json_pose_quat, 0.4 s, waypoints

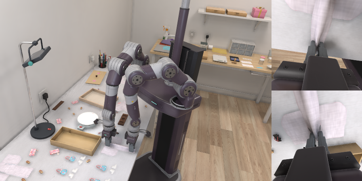R 388 -44 14, 0 0 -100, 81 58 0, 12. L 297 76 14, 0 0 -100, -81 -58 0, 13. Base. Camera 934 793 986, -57 -65 -51, -78 62 7
{"right": {"position": [0.388, -0.044, 0.014], "rotation": [0.000, 0.458, 0.889, 0.001], "gripper": 0.012}, "left": {"position": [0.297, 0.076, 0.014], "rotation": [0.001, 0.889, -0.458, 0.000], "gripper": 0.013}, "base": [0.000, 0.000, 0.000]}

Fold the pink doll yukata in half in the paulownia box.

{"right": {"position": [0.387, -0.045, 0.011], "rotation": [0.000, 0.458, 0.889, -0.002]}, "left": {"position": [0.297, 0.075, 0.011], "rotation": [0.001, 0.889, -0.458, -0.002], "gripper": 0.010}}
